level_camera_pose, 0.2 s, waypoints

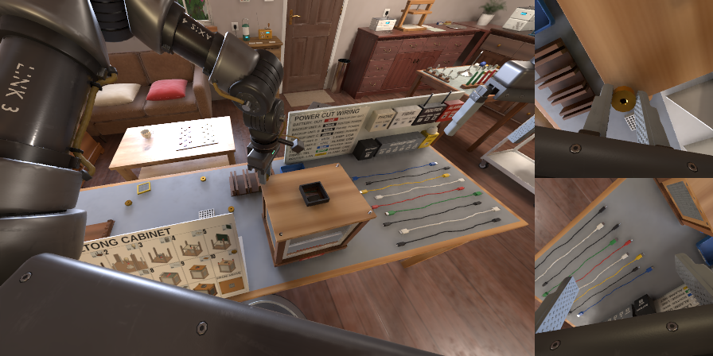R 449 222 309, 0 100 0, -98 0 21, 110. L -7 416 355, 0 100 0, -41 0 -91, 26. Base. Head 12 50. Camera 1454, 0 77 64, 100 0 0
R612556327500600500402500521110 L498604339500600500459500409026 B500500500 E500500

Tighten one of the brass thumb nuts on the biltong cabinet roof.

R612555328 L498604339500600500421500439013 B499500500
